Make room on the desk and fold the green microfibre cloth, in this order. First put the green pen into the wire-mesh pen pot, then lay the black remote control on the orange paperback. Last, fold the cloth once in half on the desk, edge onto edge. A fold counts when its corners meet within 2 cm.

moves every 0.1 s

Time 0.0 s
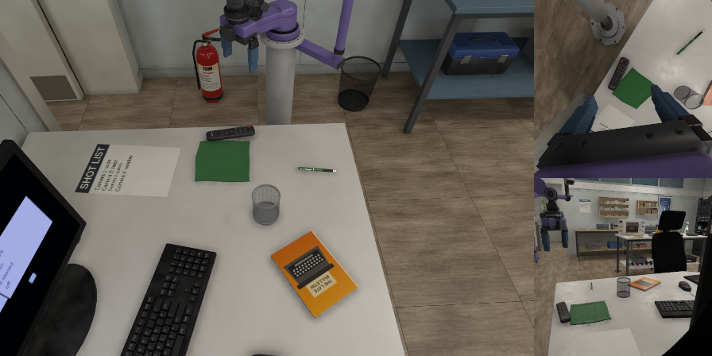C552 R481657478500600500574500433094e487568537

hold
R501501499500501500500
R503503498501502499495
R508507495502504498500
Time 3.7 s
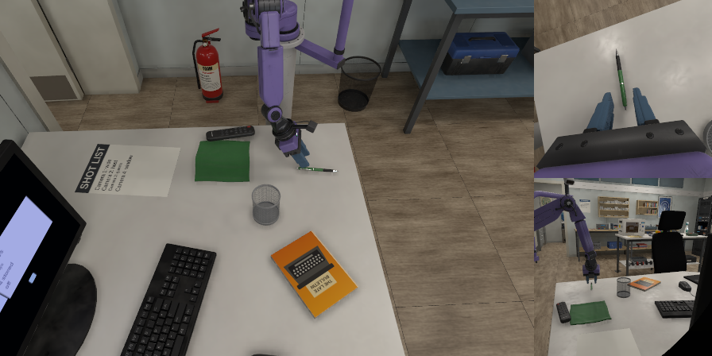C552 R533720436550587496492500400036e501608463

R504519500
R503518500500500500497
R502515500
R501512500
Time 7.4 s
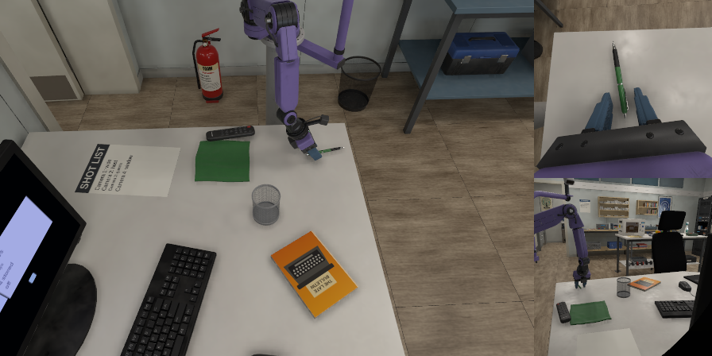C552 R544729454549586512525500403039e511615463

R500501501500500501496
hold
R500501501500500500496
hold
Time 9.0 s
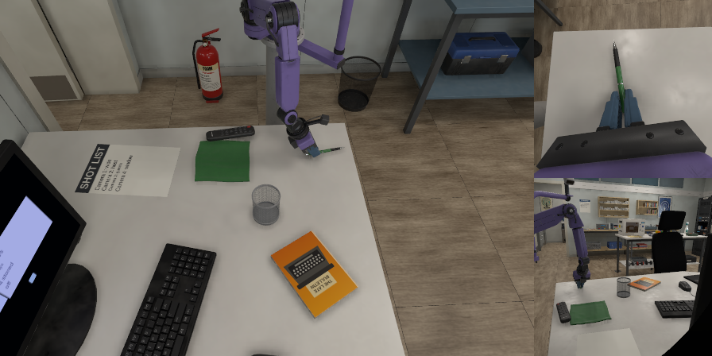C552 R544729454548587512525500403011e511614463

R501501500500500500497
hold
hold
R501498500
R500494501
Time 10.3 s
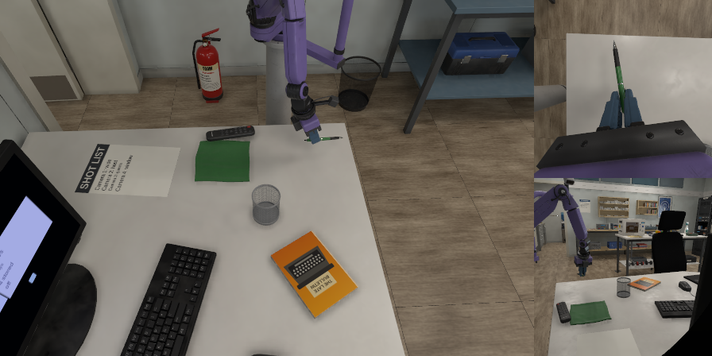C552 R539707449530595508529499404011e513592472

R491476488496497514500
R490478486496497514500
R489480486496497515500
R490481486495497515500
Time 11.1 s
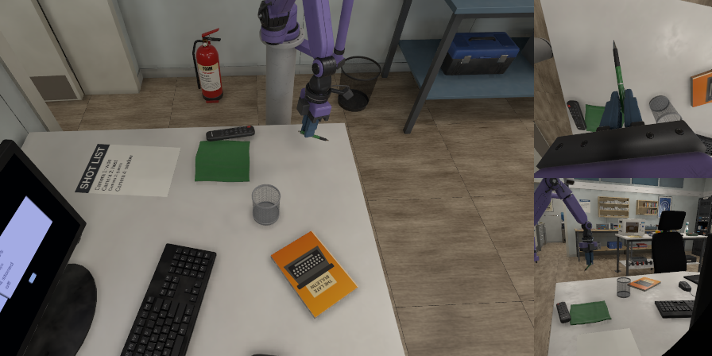C552 R531690438490599496537500407011e521581481

R489485484494498514500
R490486484494497514500
R490487483494497514500
R490488483494497514500
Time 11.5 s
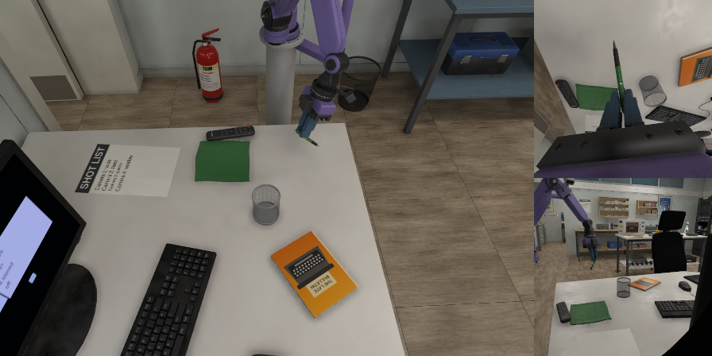C552 R526683430468593485541500409011e525581481

R489488483494497514500
R490487482494497514500
R489488481493497514500
R489489480493497513500
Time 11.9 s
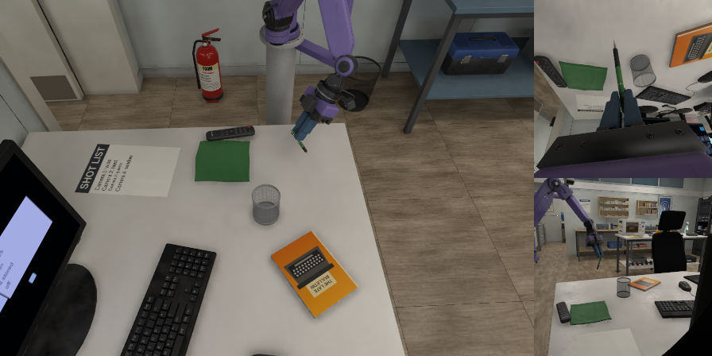C552 R522678423452584476545500411011e528583480

R489490480493497513500
R488491480493497513500
R488491480493497513500
R487492479492497513500
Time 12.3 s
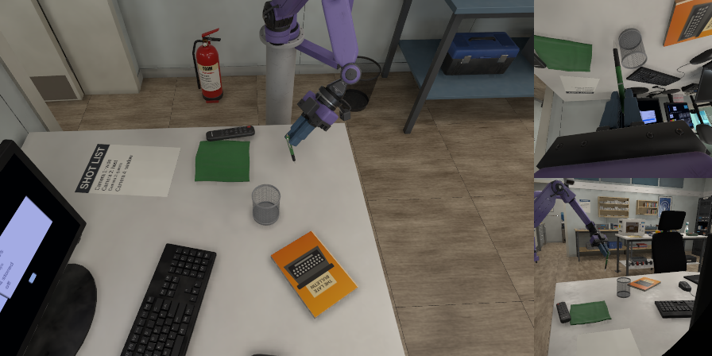C552 R516674414438570465549500413011e531587476

R487494477492497513500
R486497476493497513500
R485500476493497512500
R484503478494497510500
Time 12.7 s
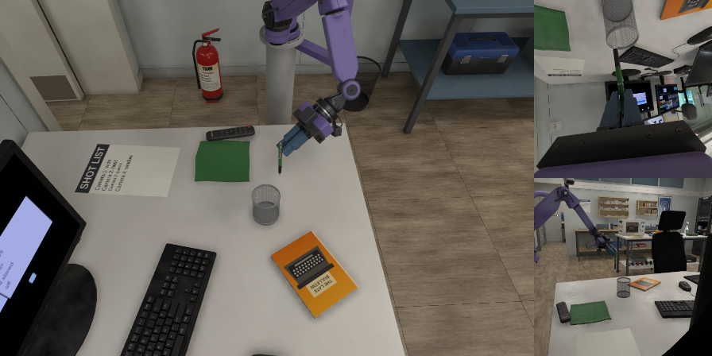C552 R510672402426550454553500415011e532594470

R486506482496498507500
R489508486497499503500
R492507491
R495505495
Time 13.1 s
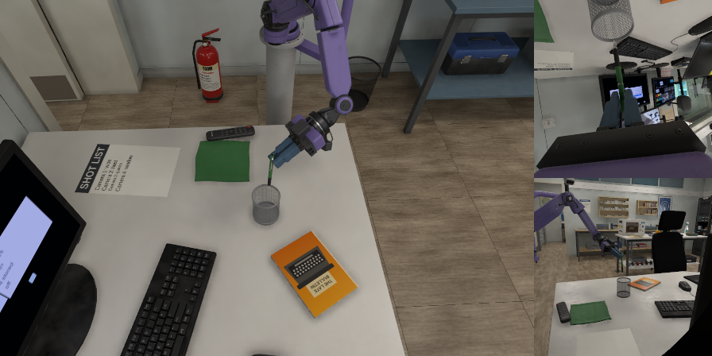C552 R505674396424543451554500416011e531599465

R498503498500500501500
hold
R501500500
hold
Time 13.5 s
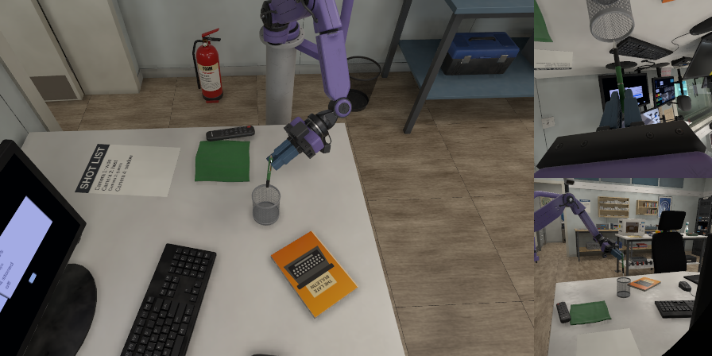C552 R504675395424542451554500416011e531600464

hold
hold
R499503500500500499500
R499506500501500498500
R499511499502500497500
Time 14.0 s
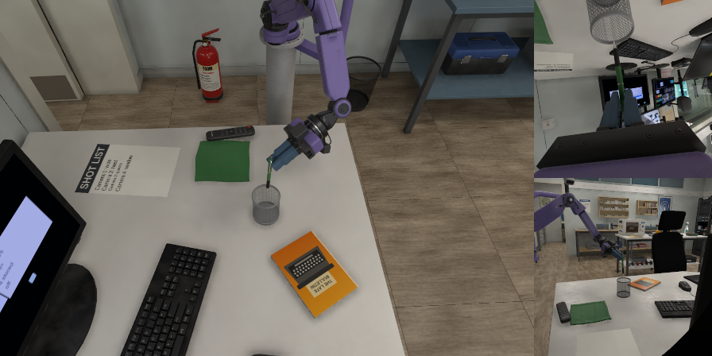C552 R504676395424543451554500416011e530601464

R499516499502500497500
R498521499503500496500
R497524498503500495500
R497525498503500494500
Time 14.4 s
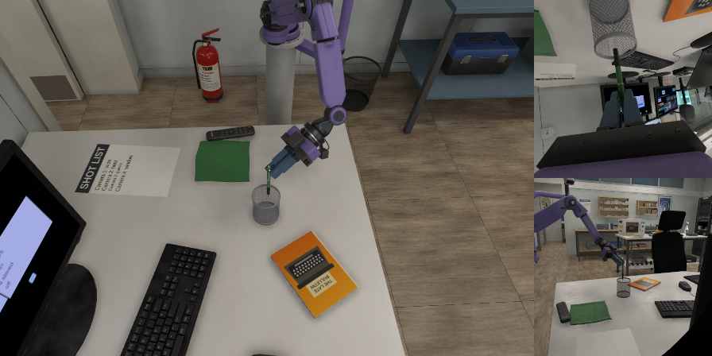C552 R503686394427550453554500416011e529604461

R497525498504499494500
R497523498504499495500
R496522498503500495500
R497519498502500496500
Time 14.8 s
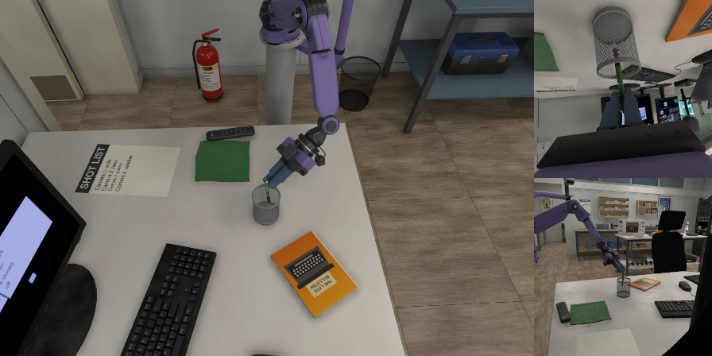C552 R502696393432558455555500416011e527609458

R499516498502500497500
R500513499502500497500
R500510500501500497500
R499507500501500498500
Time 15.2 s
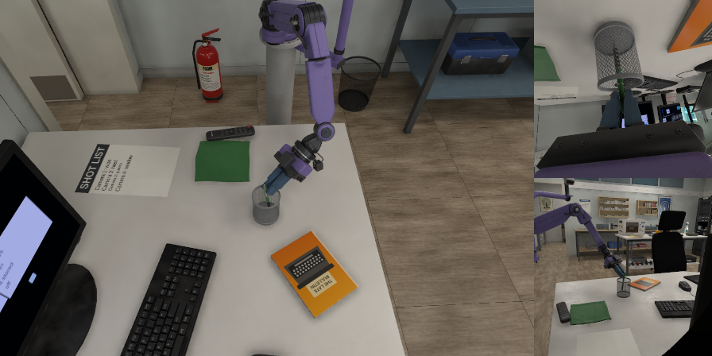C552 R501702393435562457555500416011e526612456

R499504500
R500502500
hold
hold
R500500500500500500523
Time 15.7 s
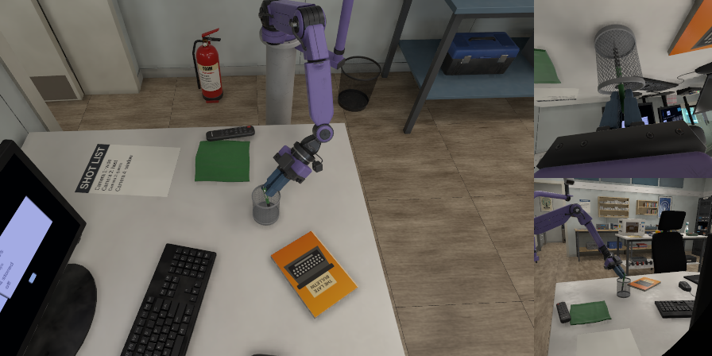C552 R501703393435563457555500416011e526613456

hold
hold
hold
hold
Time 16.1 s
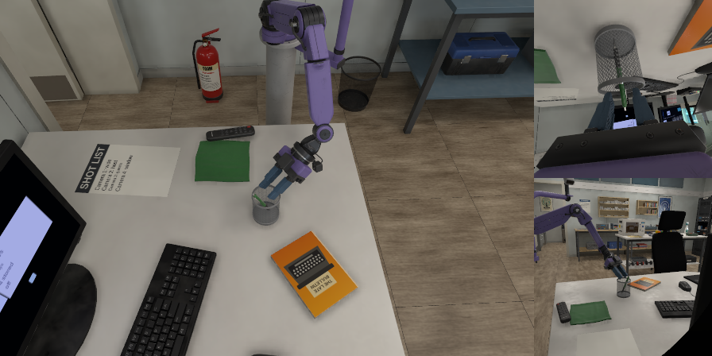C552 R501703393435563457555500416034e526613456

hold
hold
hold
R501498501
R503494503
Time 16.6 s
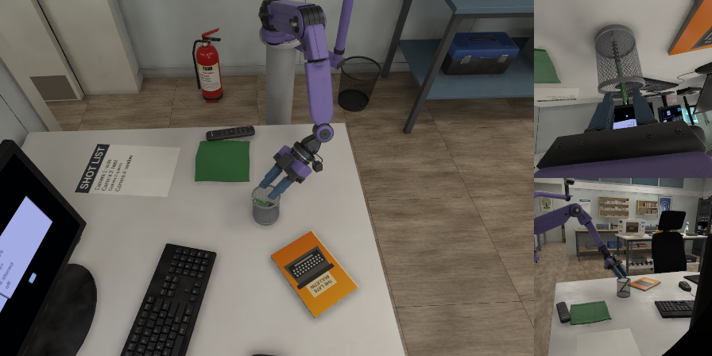C552 R501703393435563457555500416034e526613456

R504488505501500499500
R505483508501501498504
R503478515502501496500
R500476521504502494510
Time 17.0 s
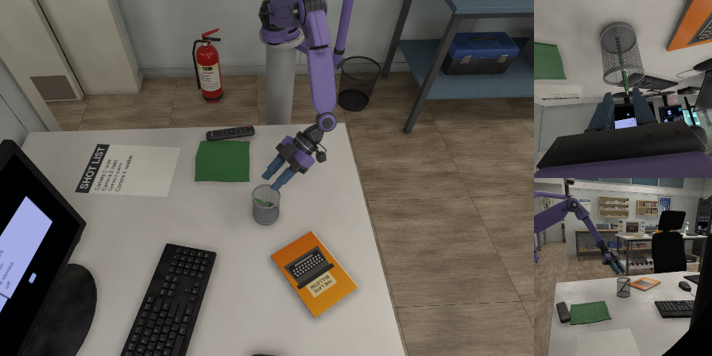C552 R503696397437566459554499416036e526605460

R493478524506503491500
R489481526507504489505
R485486527508505488500
R485490526508505487504
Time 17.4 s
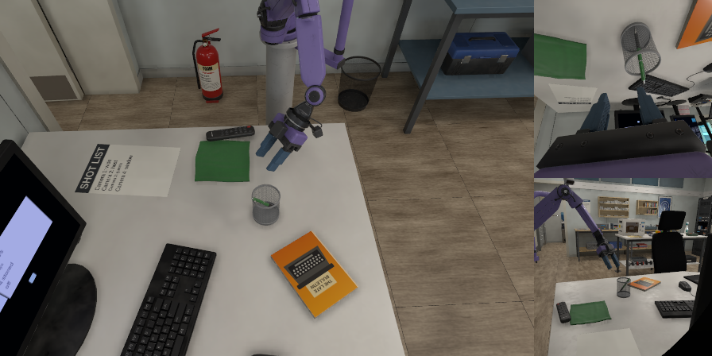C552 R500688407445577468550500413049e518591469

R485493525507504487500
R485495524507504487503
R485497524507504487500
R486499525507504487504
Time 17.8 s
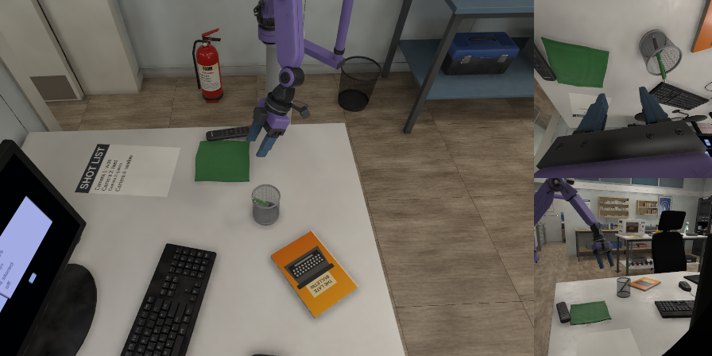C552 R492685419462591481544500410056e508584476

R487500525506504487500
R487500524506503487500
R487501523506503486500
R488502523506503486505
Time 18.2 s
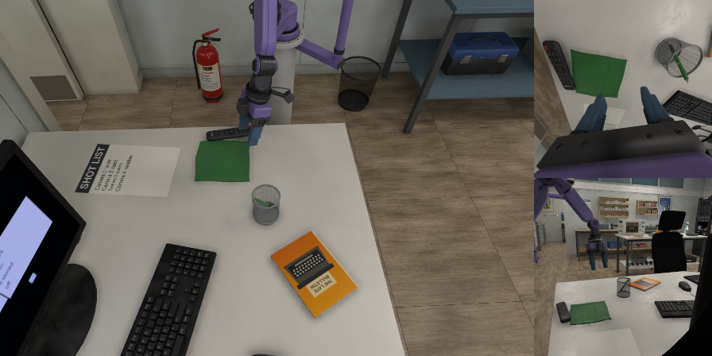C552 R487685429478597490540500408060e498580482

R489502522506503486500
R489503522506503486500
R488504522506503486500
R488505522505503486503
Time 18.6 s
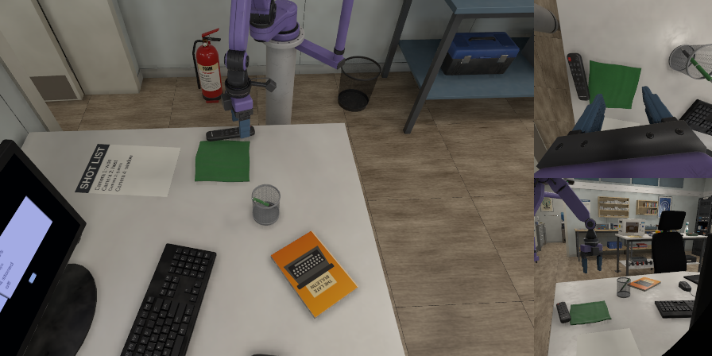C552 R481686440502600501534500406065e488580485

R489506522505503486500
R490508523505503486500
R490509523505503486500
R490509523505503486503
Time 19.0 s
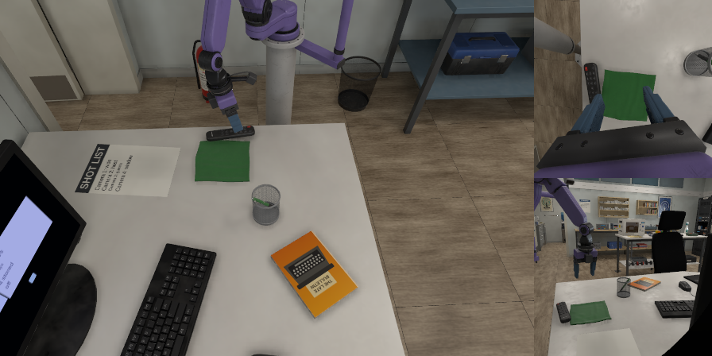C552 R477689450524597507530500405068e477582487

R489509522504503486500
R489510522504503486500
R489513523504502486500
R489515523504502486500
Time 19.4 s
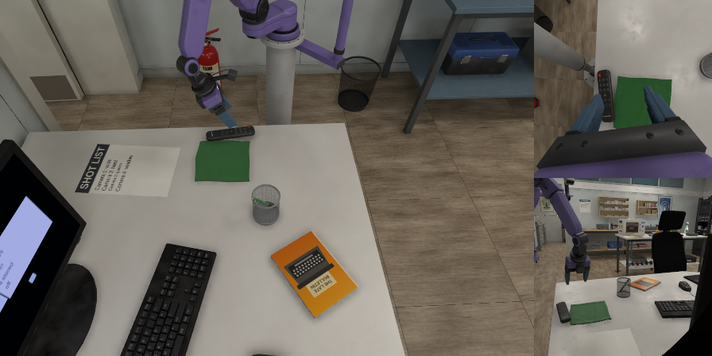C552 R472694460545589512526500403071e465588487

R489517523504503486500
R488520523503503486505
R490523522503503488500
R491524519502502490500
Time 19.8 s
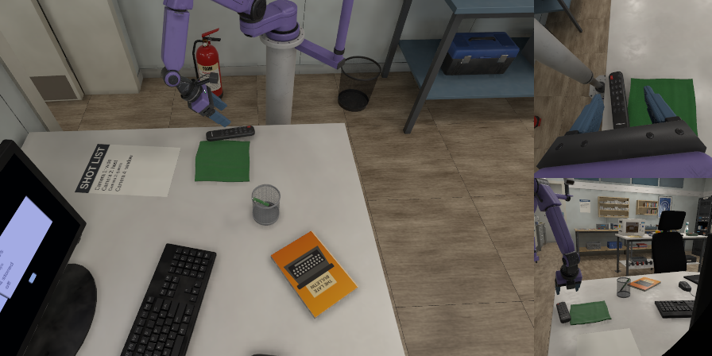C552 R467703470563577514521500402071e450599486

R493522513501501493500
R495520508501501497505
R497514504501500499497
R498509502
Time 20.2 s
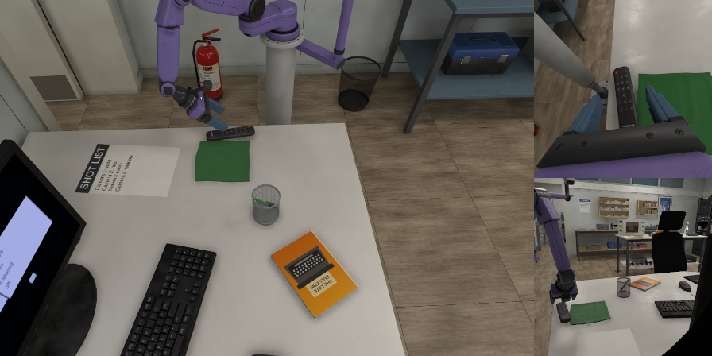C552 R465711474568572514520500402073e443608485

hold
hold
R500500500
hold
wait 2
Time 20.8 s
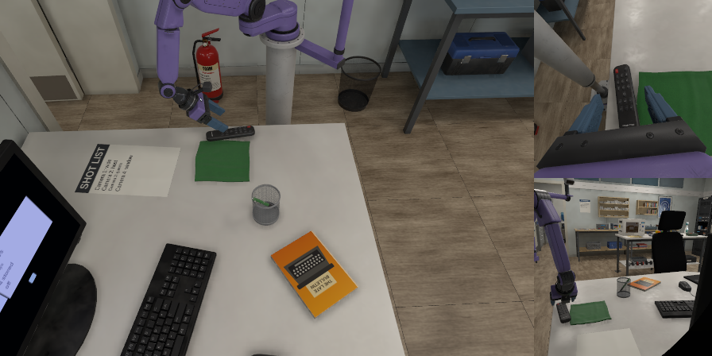C552 R464713475568572514521500402073e442609485

R500503500500500500496
R500508500
R500514500500500500496
R501519499
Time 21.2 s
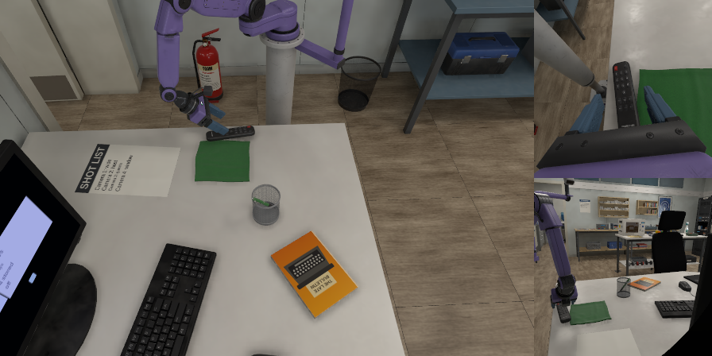C552 R465717475568572515521500402069e442612484

R501521499500500500496
R500520500500500500497
R499517500
R500514500
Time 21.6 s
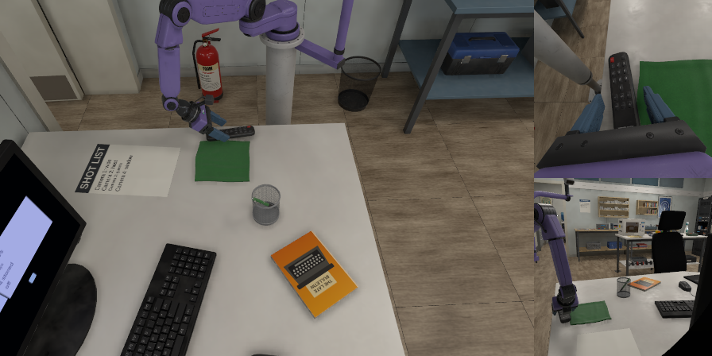C552 R465725474568571515521500402066e440620482

R500509500500500501507
R500505501
hold
hold
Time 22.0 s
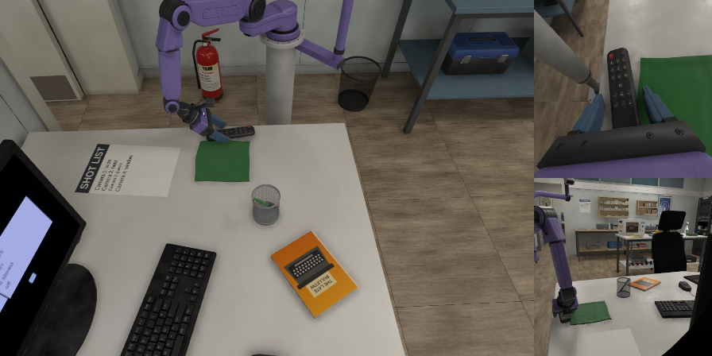C552 R465727475568572515521500402066e439622481

hold
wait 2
R500500500500500500492
hold
hold
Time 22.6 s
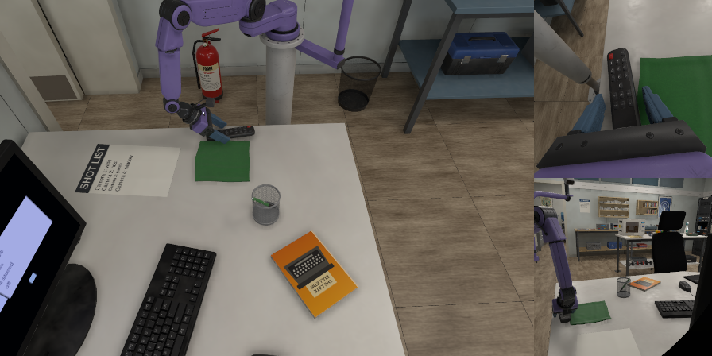C552 R465727475568572515521500402059e439622481

hold
R500500500500500500492
hold
R500500500500500500492
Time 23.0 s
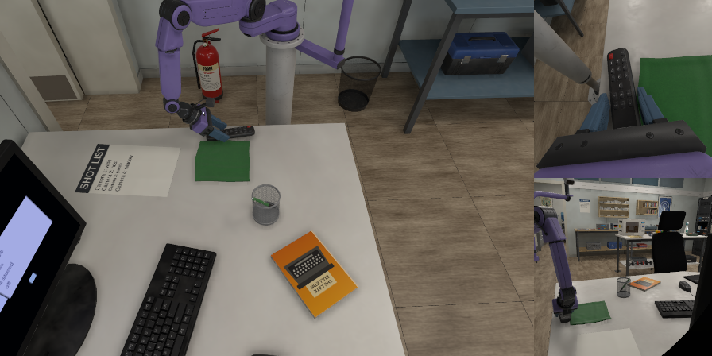C552 R465727475568572514521500402046e439622481

hold
R500500500500500500492
hold
R500500500500500500492
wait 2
R500499499
R500496499
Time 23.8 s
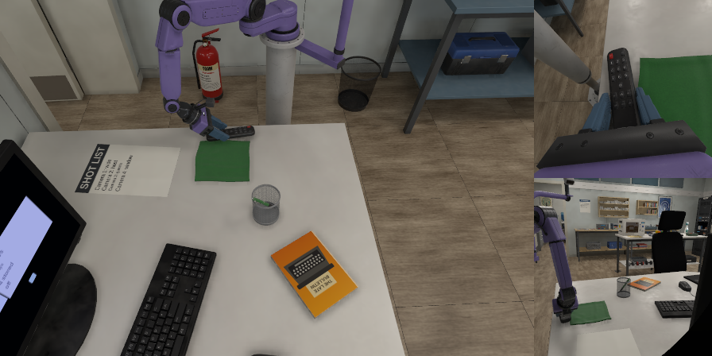C552 R465727475568572514521500402045e439622481

R500492500
R500489501
R500486500
R500485500
